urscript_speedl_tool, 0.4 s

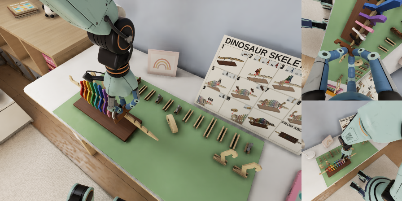R -83 433 331, -1 100 0, 58 0 81, 12, tips 0 -21 147, 10 5 146, -9 4 145. Base. Camera 600, 0 78 63, 100 0 0

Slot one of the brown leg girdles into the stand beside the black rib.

speedl(in_tool([-0.003, 0.001, 0.001, 0.03, 0.01, -0.01]), a=5)
rq_move(255)
set_thumb([0.000, 0.000, 0.000])
set_index([0.000, 0.000, 0.000])
set_middle([0.000, 0.000, 0.000])
set_base([0.000, 0.000, 0.000])
